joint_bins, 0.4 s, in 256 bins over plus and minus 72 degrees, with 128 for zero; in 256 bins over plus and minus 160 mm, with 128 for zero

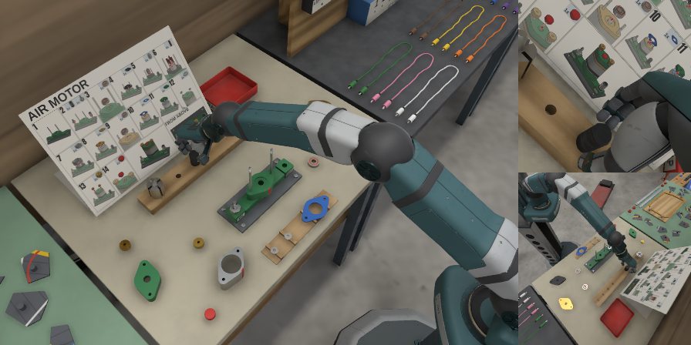R joints 39 58 61 23 0, 658 -461 58, 2 -1 -100, 78 -63 2, 43, tips 15 18 125, 21 76 125, 4 76 125. Torso joints 630. Base. Camera 514 238 964, -2 -58 -82, -100 3 0

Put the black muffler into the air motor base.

128 128 128 128 128 72 128 130 128 128 124 128 128 124 128 128 128 128 128
